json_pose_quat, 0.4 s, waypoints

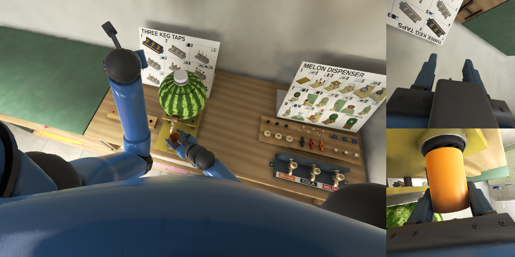R 371 123 108, 55 66 -51, -77 64 0, 58. L 523 251 417, 72 27 -64, -37 93 -3, 50. Base. Camera 90 6 864, 40 4 -91, 9 -100 0
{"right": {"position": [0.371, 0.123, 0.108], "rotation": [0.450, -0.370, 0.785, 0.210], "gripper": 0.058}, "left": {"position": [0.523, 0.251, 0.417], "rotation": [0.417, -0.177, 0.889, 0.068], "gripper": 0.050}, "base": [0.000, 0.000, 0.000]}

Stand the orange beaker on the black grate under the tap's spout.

{"right": {"position": [0.381, 0.133, 0.098], "gripper": 0.053}, "left": {"position": [0.522, 0.251, 0.417]}}
